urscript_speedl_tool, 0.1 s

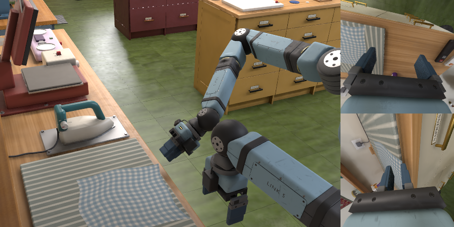R 7 761 1044, -76 55 -35, 50 84 23, 20. L 132 618 667, 0 100 0, 42 0 -91, 94. Camera 1674, 1 50 86, 100 -2 0

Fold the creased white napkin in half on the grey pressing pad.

speedl(in_tool([0.005, 0.081, 0.037, 0.27, -0.13, 0.00]), a=5) # right
rq_move(201) # right
speedl(in_tool([0.000, 0.000, 0.000, 0.00, 0.00, 0.00]), a=5) # left
rq_move(0) # left
